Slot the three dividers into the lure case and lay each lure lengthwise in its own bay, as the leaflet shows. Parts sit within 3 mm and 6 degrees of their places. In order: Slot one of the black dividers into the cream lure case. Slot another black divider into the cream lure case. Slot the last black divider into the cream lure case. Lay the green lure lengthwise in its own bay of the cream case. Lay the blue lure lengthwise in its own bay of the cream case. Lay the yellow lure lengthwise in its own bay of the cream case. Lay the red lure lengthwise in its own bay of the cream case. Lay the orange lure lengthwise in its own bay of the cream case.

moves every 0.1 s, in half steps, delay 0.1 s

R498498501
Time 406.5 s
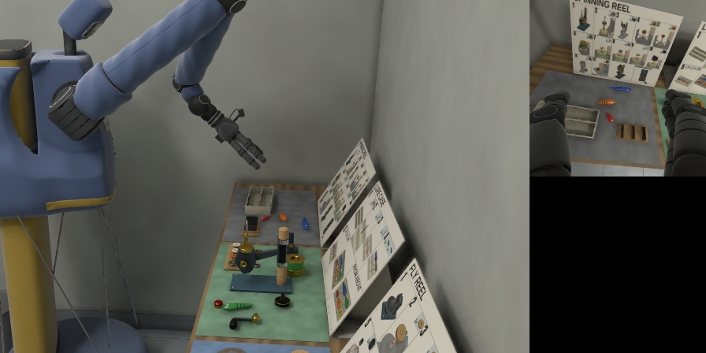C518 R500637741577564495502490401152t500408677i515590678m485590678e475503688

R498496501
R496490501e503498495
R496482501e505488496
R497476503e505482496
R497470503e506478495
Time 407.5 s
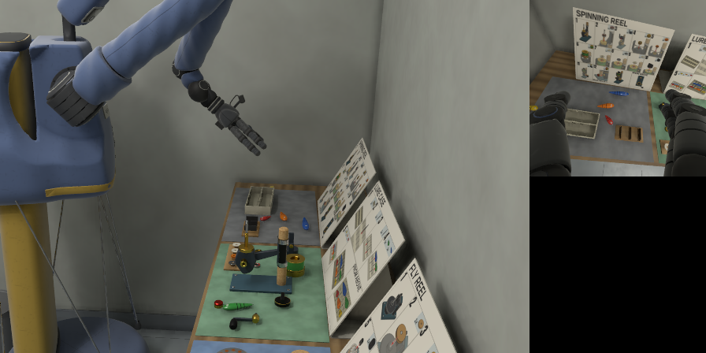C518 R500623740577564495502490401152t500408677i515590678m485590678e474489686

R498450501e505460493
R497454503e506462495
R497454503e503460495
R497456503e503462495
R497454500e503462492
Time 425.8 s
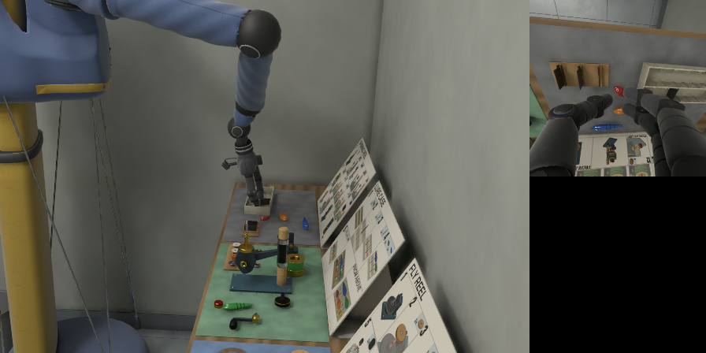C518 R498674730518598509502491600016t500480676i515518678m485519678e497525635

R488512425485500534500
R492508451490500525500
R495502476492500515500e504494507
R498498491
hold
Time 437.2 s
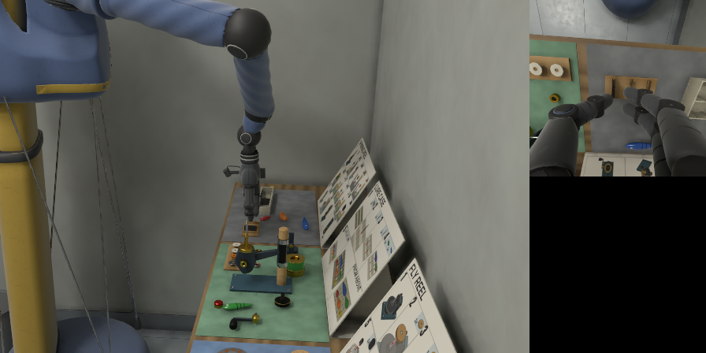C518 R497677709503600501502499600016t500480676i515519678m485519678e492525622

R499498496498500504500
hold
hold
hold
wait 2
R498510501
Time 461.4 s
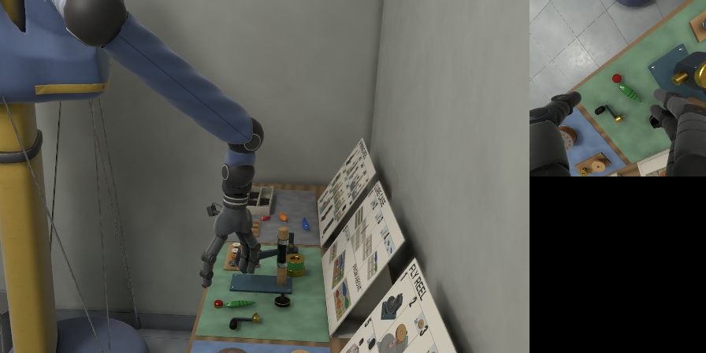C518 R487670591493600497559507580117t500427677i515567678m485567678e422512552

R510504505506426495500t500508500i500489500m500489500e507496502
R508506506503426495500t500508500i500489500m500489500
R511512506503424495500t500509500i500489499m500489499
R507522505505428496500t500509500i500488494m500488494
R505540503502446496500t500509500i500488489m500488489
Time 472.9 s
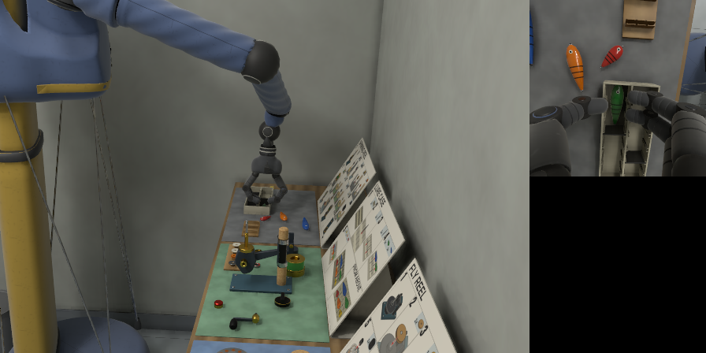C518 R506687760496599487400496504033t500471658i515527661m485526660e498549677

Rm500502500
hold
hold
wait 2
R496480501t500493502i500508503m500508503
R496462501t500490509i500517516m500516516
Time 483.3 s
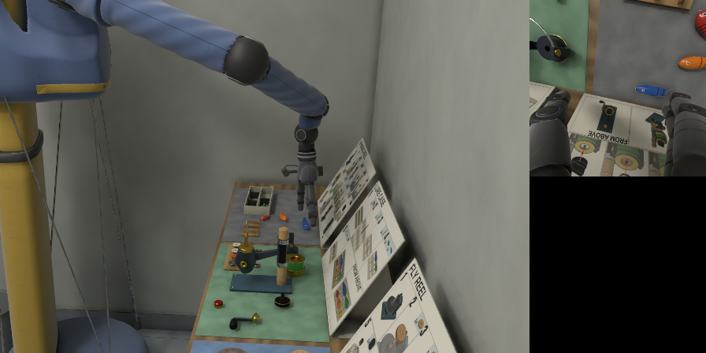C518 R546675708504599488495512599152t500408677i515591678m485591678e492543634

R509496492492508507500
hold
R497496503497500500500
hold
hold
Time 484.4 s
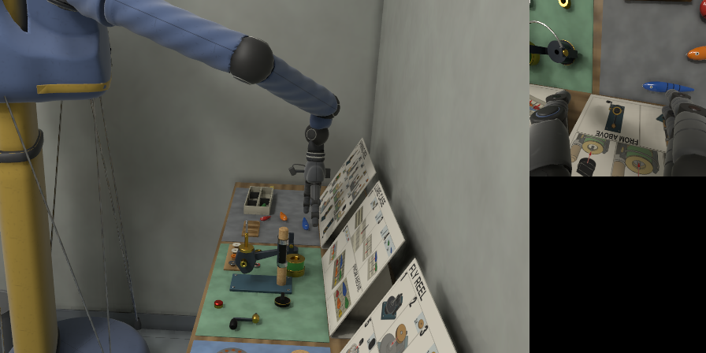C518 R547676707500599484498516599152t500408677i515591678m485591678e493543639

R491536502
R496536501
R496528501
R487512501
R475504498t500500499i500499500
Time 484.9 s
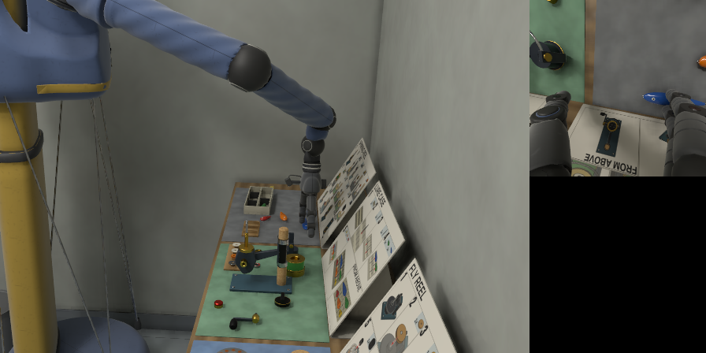C518 R544685708500599485497515599152t500408677i515591678m485591678e492548640

R472502498m500499500
R477498498m500498500
R484486500t500499500i500498500
R493472501m500497501e506484500
R497458503i500500499m500499500e509474498
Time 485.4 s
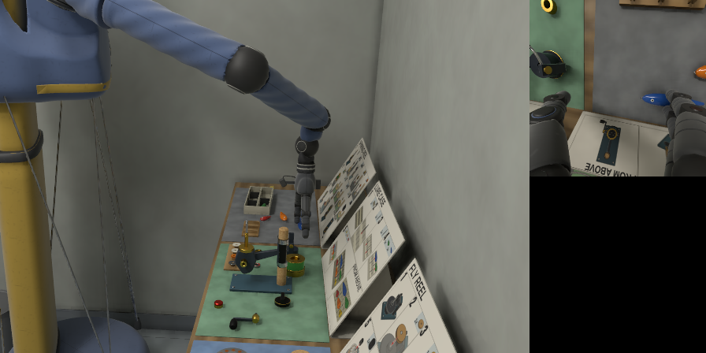C518 R540684707501599485497515599152t500408676i515590678m485590678e491547637

R498454501i500501500
R498468501m500501500
hold
hold
R498498501500500500500
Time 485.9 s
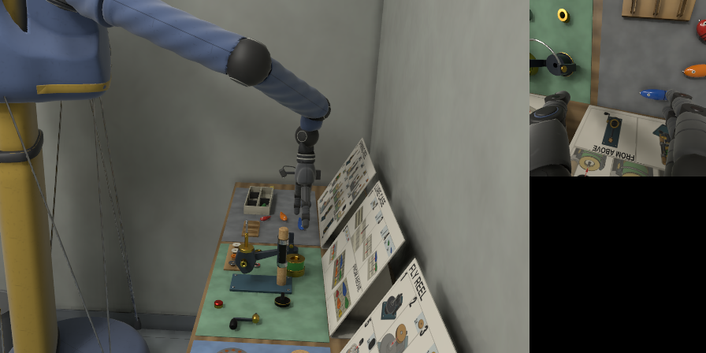C518 R540677707501599484497516599152t500408677i515591678m485591678e492544636

R497498503500498500500t500505500i500496500m500495500
R498500513504486502500t500512500i500488500m500488500
R498504525505472503500i500488500m500488500
R498510537508454506500t500510499i500489499m500489499
R497512545509440508500t500508500i500489500m500489500
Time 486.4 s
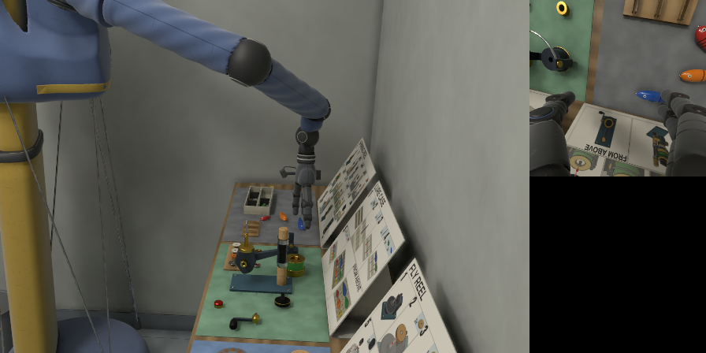C518 R540678711501599487482513598137t500419677i515578678m485579678e493544638

R497510542511430506500t500507500i500489500m500489500
R498508537510426505500t500506500i500488500m500488500
R497506527507424505500t500506500i500489500m500488500e510486518
R497506527505424503500t500507500i500489500m500488500e513482524
R495504525507424502500t500508500i500488500m500488500
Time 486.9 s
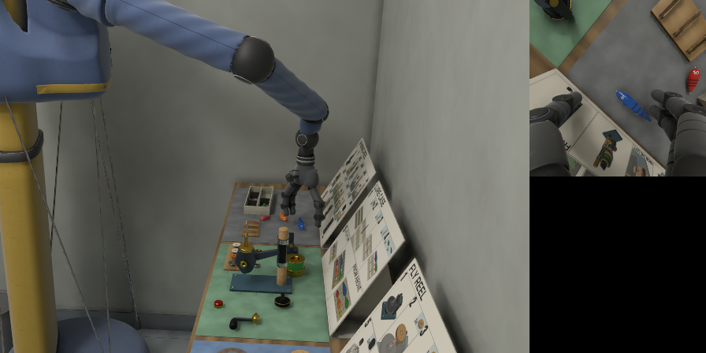C518 R540681720500600494429504571112t500429677i515563678m485563678e495542641

R497504524507424502500t500509500i500488500m500488500
R497504521507428502500t500509500i500488498m500488497
R499504520506436500500t500509500i500488492m500488491
R498502515503452500500t500509500i500488487m500488486
R496500511503468500500t500509499i500488484m500488485
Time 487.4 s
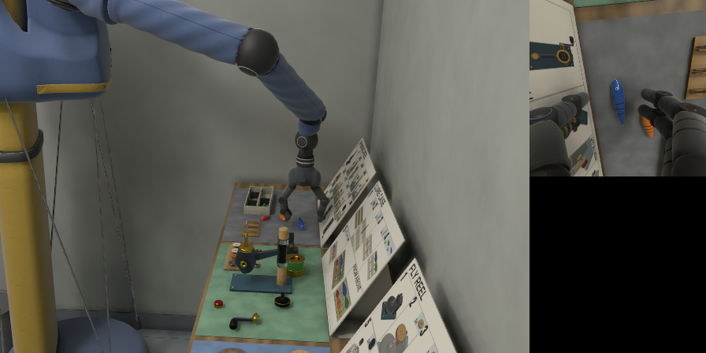C518 R540684726500600499400500507077t500442677i515543674m485542673e497538646

R498498507503484500500t500509498i500489489m500489490
R497496503500496500500t500512490i500496494m500497495
Rt500512487i500497499m500498499
Rt500512485i500497500m500497500
R497498500t500511490m500497500
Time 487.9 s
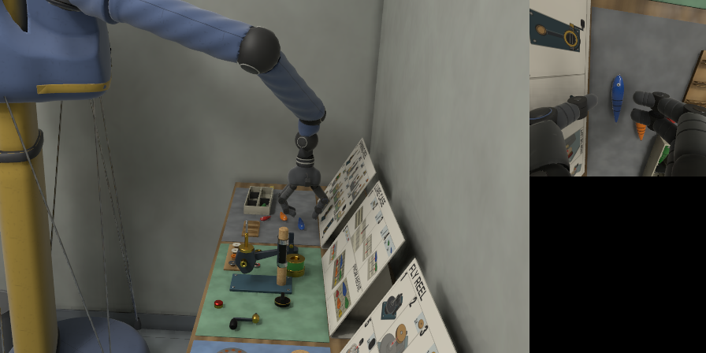C518 R540684727500600500400500496049t500460666i515531660m485532660e498537647

Rt500507497i500499500m500499500
Rt500501502i500495498m500496498
Rt500495503i500499500m500499500
Rt500500498
Rm500501501
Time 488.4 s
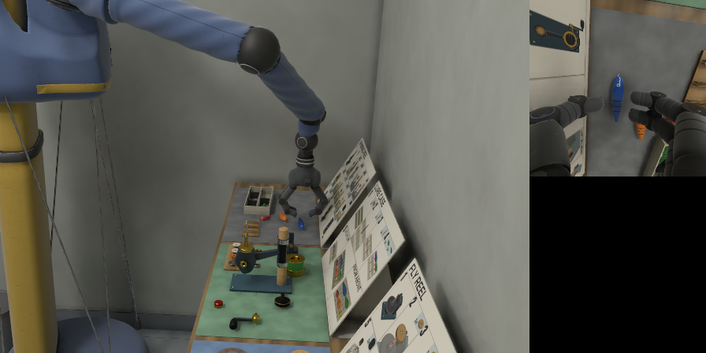C518 R540684727500600500400500497040t500465662i515527660m485528659e498537646

Ri500501500
Rt500503499i500500499m500499500
R498504501t500506500i500495500m500495500
R498520501500498500500e499508511
R497534500t500505500
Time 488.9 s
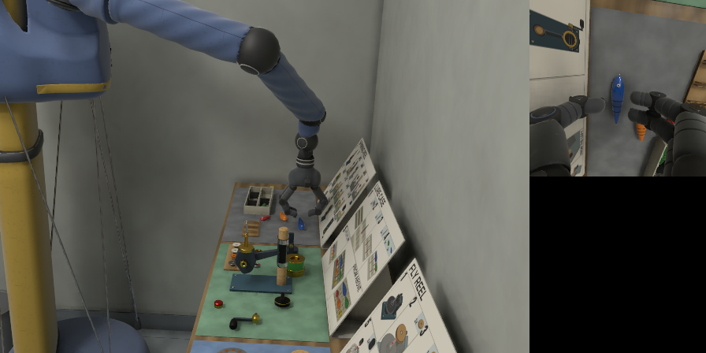C518 R540686727500600500400500496030t500472659i515525660m485525660e498538648

R497538500t500501500i500501500m500499500
R497538500t500501499i500498499m500498499
R500532500t500499500i500499500m500499500
R498522501t500502499i500498499m500498499
Rt500506497i500495498m500495498
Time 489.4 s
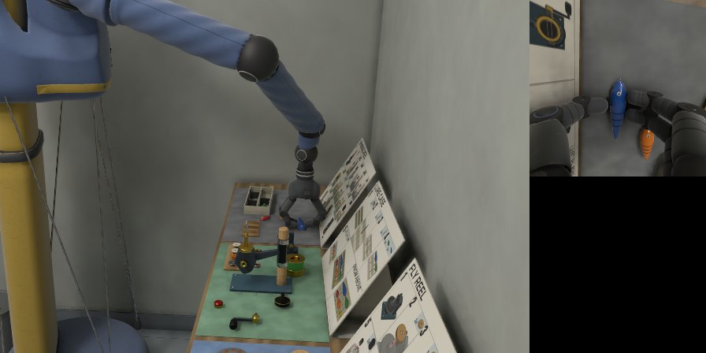C518 R540696727500600500400500496026t500474658i515523659m485523660e497544651

Rt500500501i500501501m500500501
Rt500501500i500499500m500499500
Rt500499501
R497496500t500499501i500501501m500501501
R497488500m500502501
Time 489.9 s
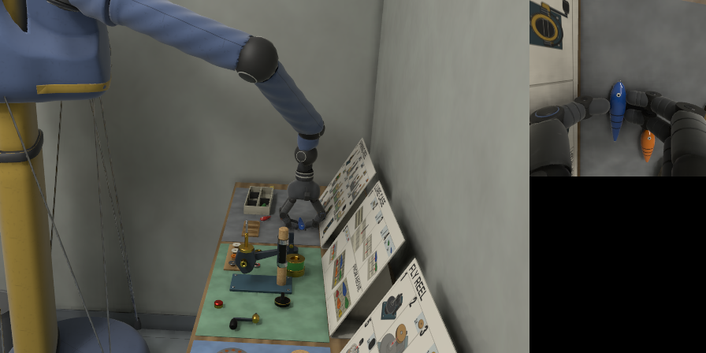C518 R540696727500600500400500496022t500477657i515521659m485521659e497544651

R498482501
R498484501t500499501i500502501
hold
hold
Rt500503500i500497500m500498500
Rt500506500i500495500m500495500
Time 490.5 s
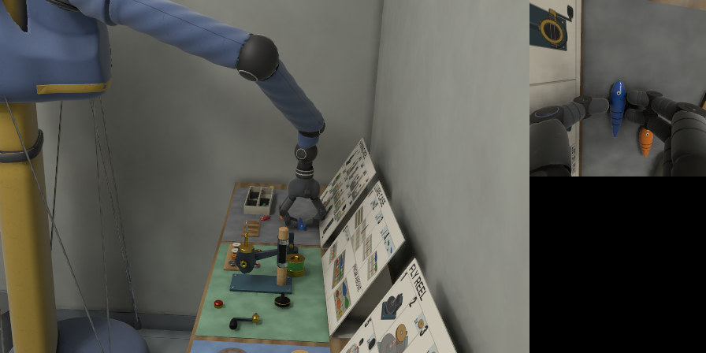C518 R540694727500600500400500496024t500476659i515523660m485522660e497542650

Ri500495500
Rt500504500i500495500m500495500
Rt500503500i500495500m500495500
Rt500499499i500499499m500500499
Rt500501498i500498498m500499499
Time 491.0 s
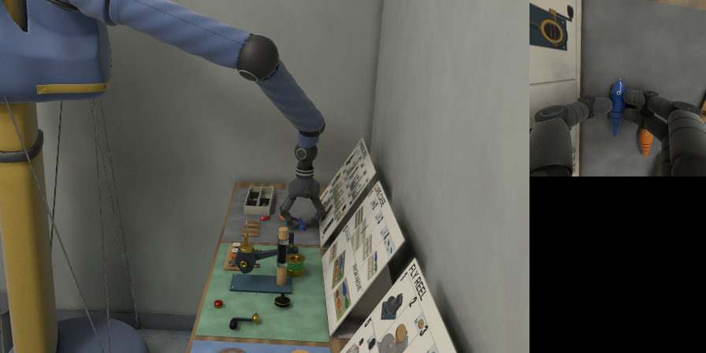C518 R540693727500600500400500496015t500480659i515518661m485517661e497542650

Rt500504497i500497498m500498498
Rm500497499
Rt500505498i500496499m500496499
hold
hold
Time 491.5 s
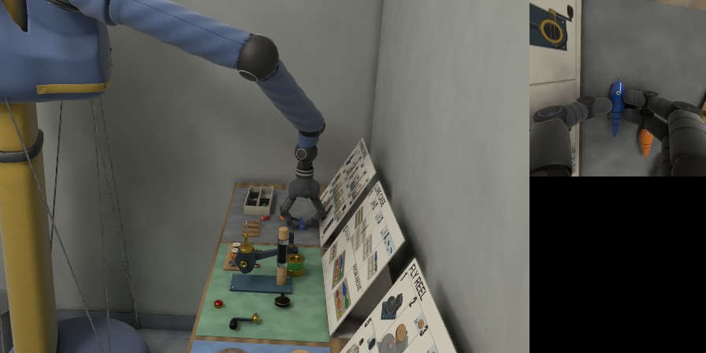C518 R540693727500600500400500496015t500480658i515518660m485517660e497542650

Ri500496498
R497488503m500496498
R497476503
R498464501
R498456501
R500460500
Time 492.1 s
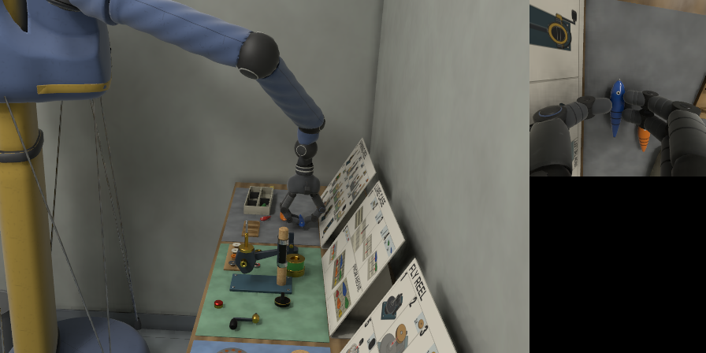C518 R540689727500600500400500496015t500480659i515517660m485517660e497539647

R497470500500498500500
R497484503
hold
hold
hold
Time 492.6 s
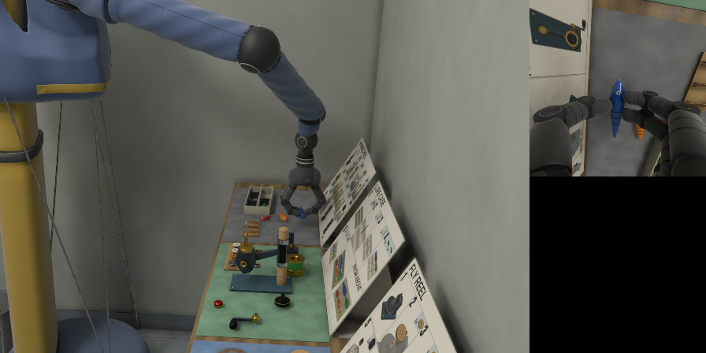C518 R540684727500600500400500495015t500480659i515517660m485517660e498537646

R488488513503502492500
R478478530507502483500
R465466552510502472500e492492467
R454458569514502464500e493494471
R443458590517504464500e495506488
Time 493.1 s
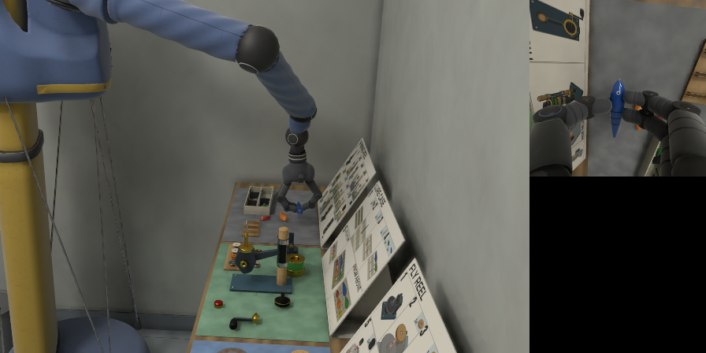C518 R536680733512599505401512496015t500480659i515517660m485517660e497535642

R435466605516504473500e499520514
R434480613512504487500e505528549
R436496615506504500500e508538576
R439514612496504517500e507548605
R443526605487504527500e506544635
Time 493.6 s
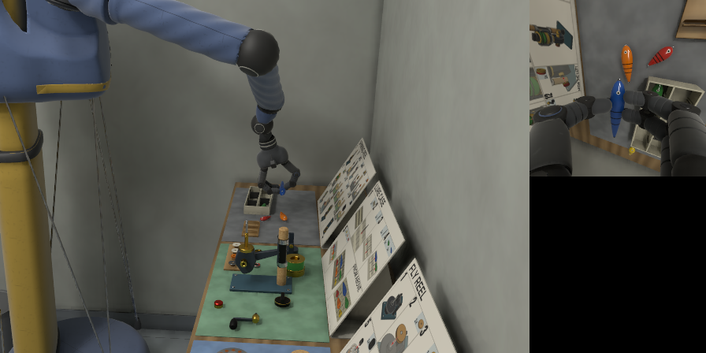C518 R519674764528595514404528503015t500480659i515517660m485517660e498543657

R451534593479504534500e504534653
R461534577475504535500
R471528558477502531500
R479518540483502523500
R487508519491502514500
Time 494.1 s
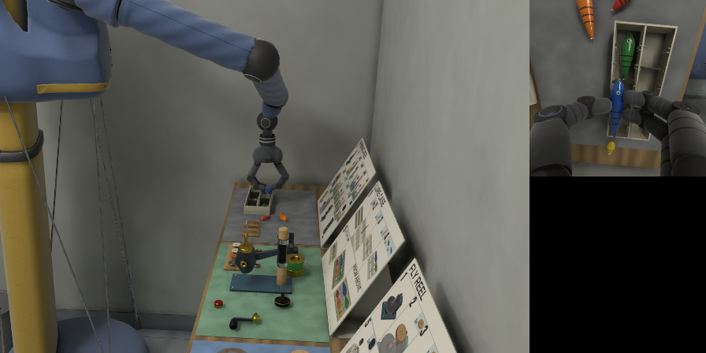C518 R508683784500600496400500503015t500480659i515517660m485517660e497550691

R492502507
R498498501
hold
hold
hold
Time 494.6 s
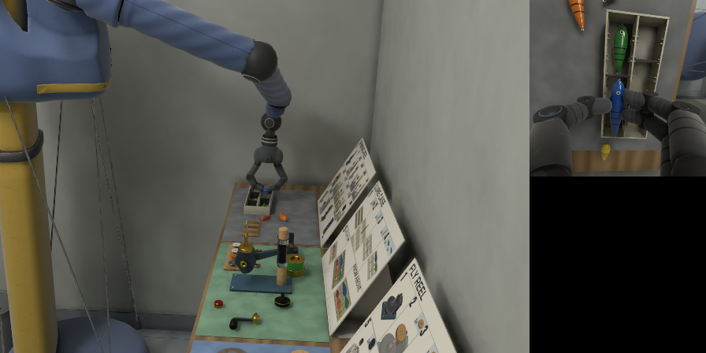C518 R507684785496600494400496504015t500480659i515517660m485517660e497551695

hold
hold
R498504501
R500512503
R497514503
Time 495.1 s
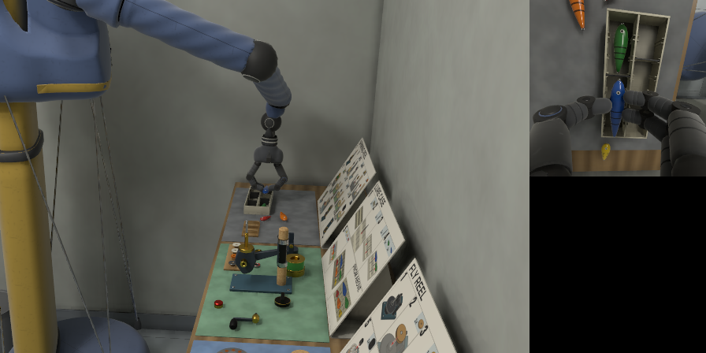C518 R508684786496600494400496504015t500480659i515517660m485517660e497551695

R498510501499500498500
hold
R497500500
R497498500
hold
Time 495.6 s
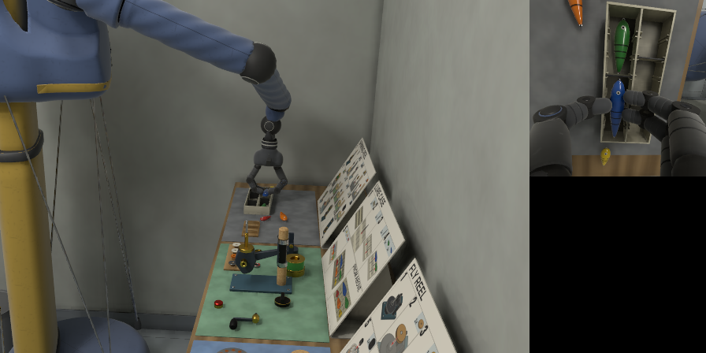C518 R508687786497600493400497504015t500480659i515517660m485517660e496553696

Rt500504498i500497499
Rt500501500i500499500m500499500
Rt500499500i500501500m500501500
Rt500498500i500502500m500502500
Rt500496500i500504500m500504500
Rt500491500i500510500m500510500
Ri500510500m500510500
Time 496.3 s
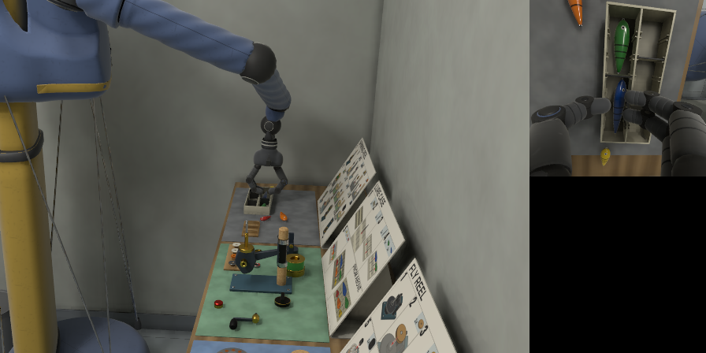C518 R508687786497600493400497504020t500477659i515520660m485520660e496553696

Rt500494501
Rt500497500i500503500
Rm500501500
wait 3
Rt500501500
hold
hold
R498480507503502497500
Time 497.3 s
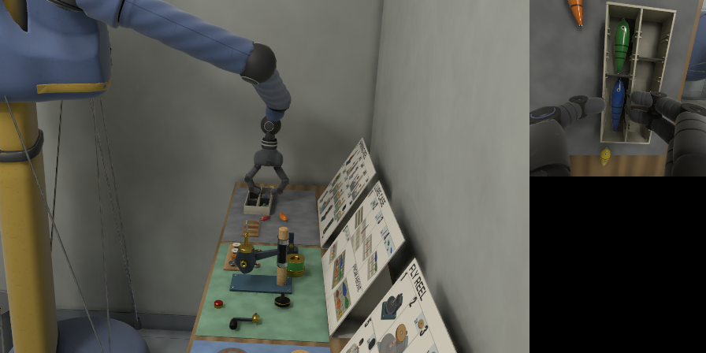C518 R508687786497600493400497504036t500470659i515528661m485529660e496553696

R499462514508502491500
R503456537521506476500
R504460563536510466500
R510474587533512471500
R513490603521514484500
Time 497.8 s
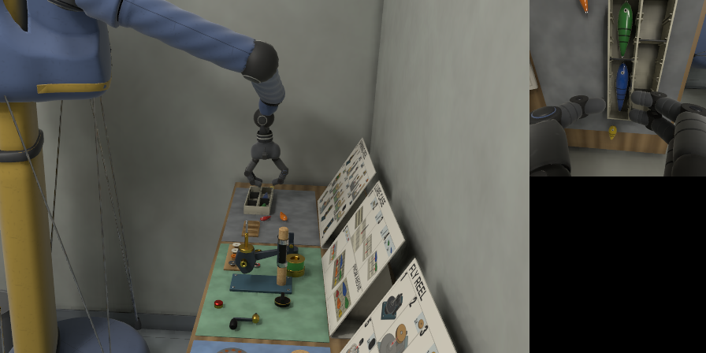C518 R509679796514598510401513510036t500470659i515528661m485529660e497551687

R515510599503512503500e479530585
R512524577487510519500e472526617
R510526560481508524500
R507518547482508521500
R502512530486506515500
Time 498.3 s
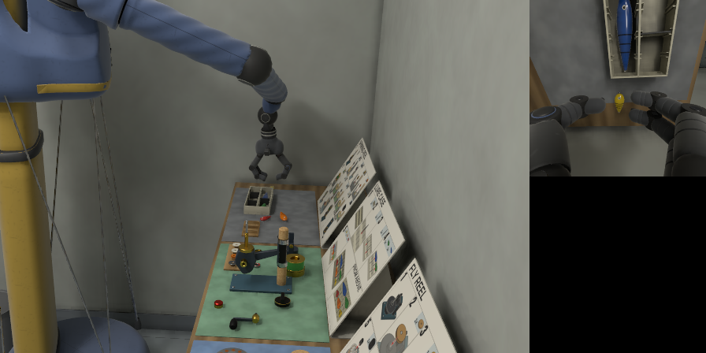C518 R513682815507600506402506519036t500470659i515528661m485529660e492556710

R499504514
R498498504498500501500
hold
hold
hold
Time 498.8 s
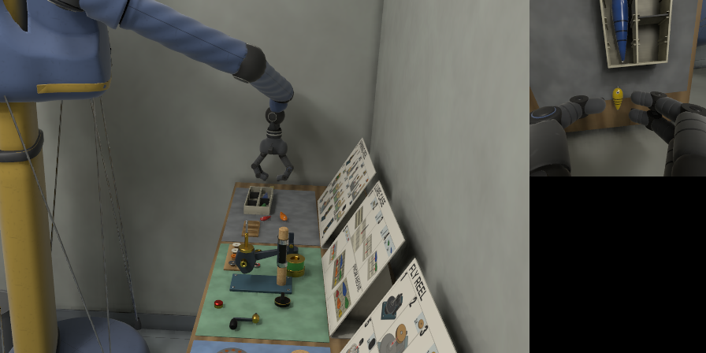C518 R513684819500600500402500521036t500470659i515528661m485529660e488556722

hold
hold
hold
R497514503500492500500t500505500i500495500m500495500
R497532505500484500500
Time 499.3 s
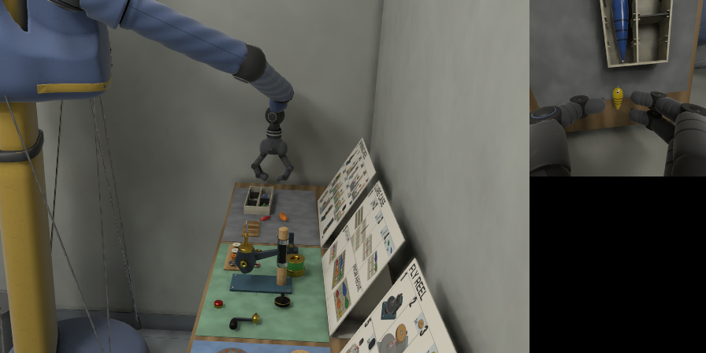C518 R514684819500600500402500520036t500470659i515528661m485529660e488557723

R497540505499486498500m500495500
R497540503499492498500t500503498i500496498m500497498
R496534501t500501500i500499500m500499500
R498524501t500501499i500496499m500497499
R498512501t500506497i500493497m500493498
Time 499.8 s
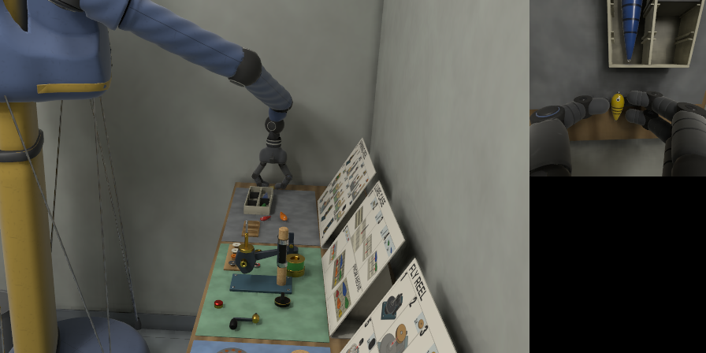C518 R513695820500600499401500512024t500476658i515523660m485523659e484561727

Rt500499501i500500501m500500501
Ri500503501
Rt500495504i500505503m500505503
R497500500i500505502m500505502
R494494500t500495503i500505502m500505502
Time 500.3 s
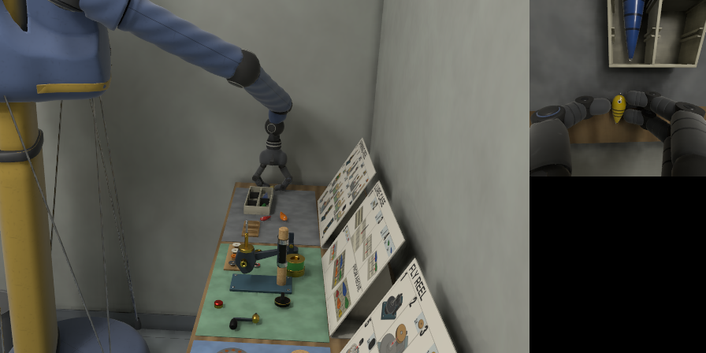C518 R514696820500600500401500512020t500478657i515521659m485520659e484561728

R494488500i500504502m500505502
R497488500t500496502i500501501m500502501
Rt500499500i500499500m500499500
Rt500502499i500498499m500498499
hold
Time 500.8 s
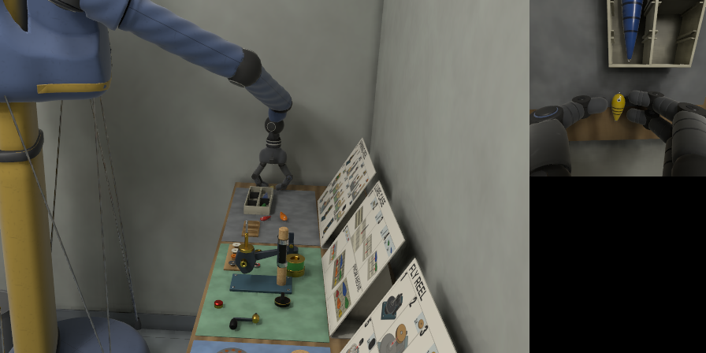C518 R513694820500600500401500512029t500473660i515524661m485525661e485561727

Rt500506499i500495499m500495499
Ri500495500m500495500
Ri500495500m500495500
Rt500503500i500495500m500495500
Rt500503500i500495500m500495500
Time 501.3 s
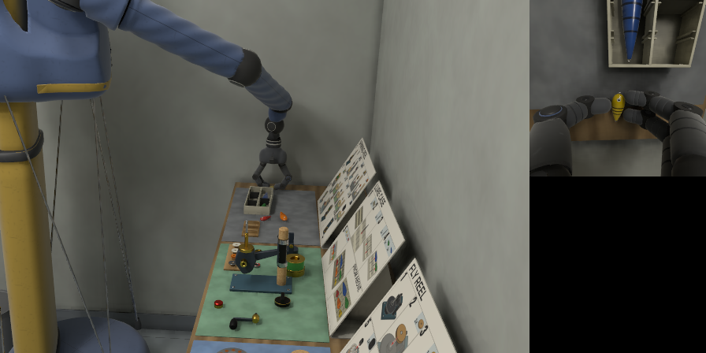C518 R513694820500600500401500512016t500479659i515518660m485518660e485561727

Rt500503500i500495500m500495500
Rt500504500i500495500m500495500
Rt500500499i500500499m500500499
Rt500502498i500498498m500498498
Rt500503497i500497498m500497498
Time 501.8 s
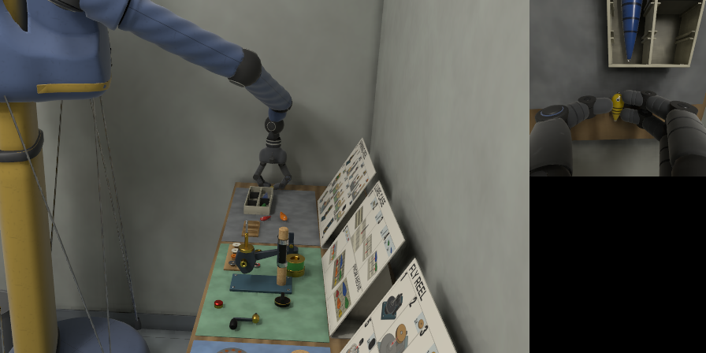C518 R513694820500600500401500512012t500481659i515515660m485515660e485560727

Rt500504497
Rt500505498i500496499m500496499
Rm500495498
Ri500495498
R497496500
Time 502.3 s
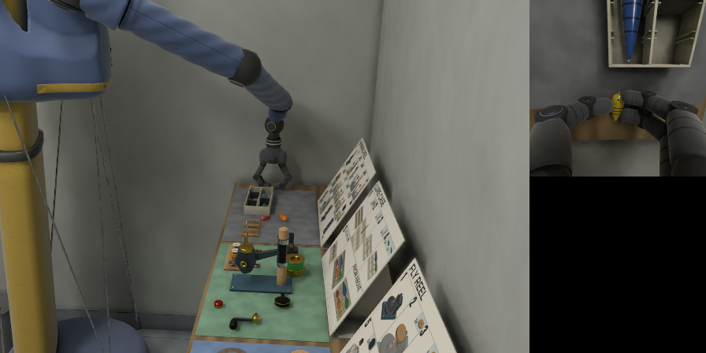C518 R513694820500600500401500512011t500481658i515515660m485515660e485560727

R498486501
R498474501
R498462501
R498456501
R497462500
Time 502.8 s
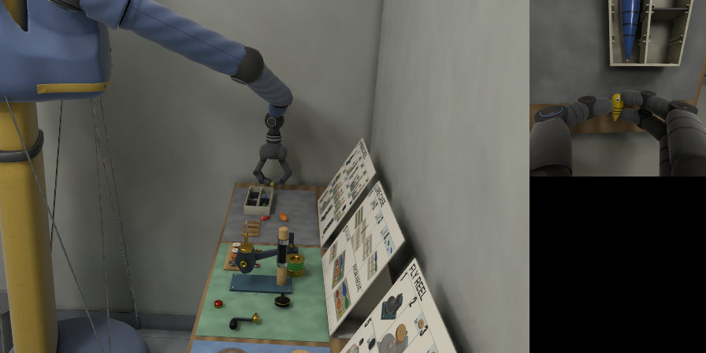C518 R514687820501600500401501512011t500481659i515515660m485515660e487557724

R496476501
R497486503
hold
hold
hold
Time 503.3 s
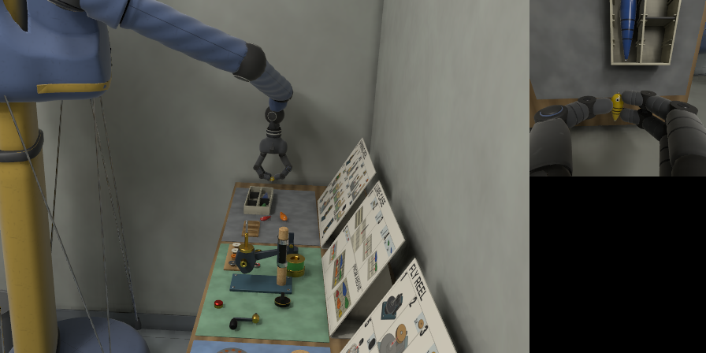C518 R513684820500600500401500512011t500481659i515515660m485515660e488556723

R492490485506498495500
R487480466512498487500
R485470447517498480500
R479464439521498476500e533486365
R474464425523498475500e538458364
